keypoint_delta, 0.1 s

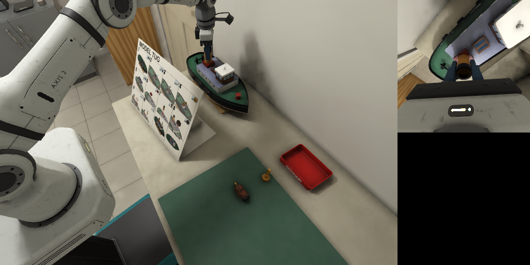R -11 508 756, -1 100 0, -8 0 -100, 31. Base. Camera 675, -8 82 57, 99 10 0

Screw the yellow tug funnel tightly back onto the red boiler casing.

R500500501520501486480500511 B500500500
